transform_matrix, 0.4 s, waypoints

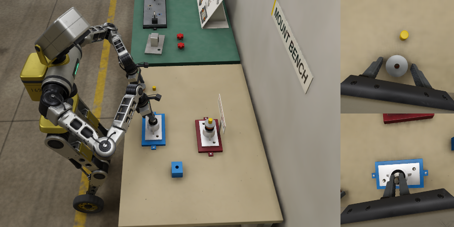R 460 -109 113, 33 6 -94, 19 -98 0, 11. L 375 195 19, 31 -3 -95, -8 -100 0, 76. Base. Camera 566 -1104 1319, -1 64 -76, 100 1 -1
right matrix: 0.922 0.194 0.334 0.460 0.184 -0.981 0.062 -0.109 0.340 0.005 -0.940 0.113; gripper: 0.011
left matrix: 0.949 -0.081 0.306 0.375 -0.077 -0.997 -0.025 0.195 0.307 0.001 -0.952 0.019; gripper: 0.076
base: 0.000 0.000 0.000

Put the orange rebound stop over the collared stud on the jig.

right matrix: 0.922 0.194 0.334 0.460 0.184 -0.981 0.062 -0.109 0.340 0.005 -0.940 0.112; gripper: 0.040
left matrix: 0.949 -0.080 0.305 0.375 -0.076 -0.997 -0.025 0.195 0.306 0.000 -0.952 0.019; gripper: 0.021
